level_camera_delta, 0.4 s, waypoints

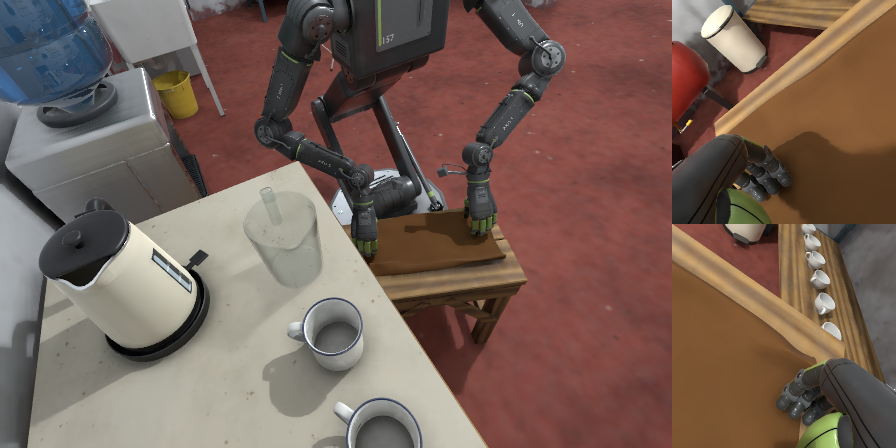R 7 876 658, 2 99 12, -3 12 -99, 46, tips 15 16 125, 21 78 125, 4 77 125, -12 78 121, -27 79 110. L 319 875 706, 0 99 13, -11 -12 99, 46, tips 15 -16 124, 21 -78 125, 4 -78 125, -13 -77 121, -27 -80 109. Camera 1375, -9 76 65, 99 12 0

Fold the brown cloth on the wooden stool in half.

R500503487501500500505t500500500i500506500m500506502r499499500l500500500 L500503489501500500505t500500500i501492500m500498501r500500501l500500500
